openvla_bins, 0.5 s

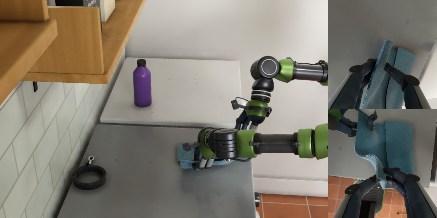R 248 95 1600, -33 79 51, -13 -57 81, 0, tips 0 -6 143, 12 10 146, -12 10 146. L 108 169 1586, -23 58 78, -23 -81 54, 0, tips 0 10 147, 12 -6 148, -12 -7 148. Camera 970, -1 -87 -49

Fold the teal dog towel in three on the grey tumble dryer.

120 152 120 137 154 165 0 128 128 128 128 128 128 128 128 128 104 115 127 113 146 146 0 128 128 128 128 128 128 128 128 128
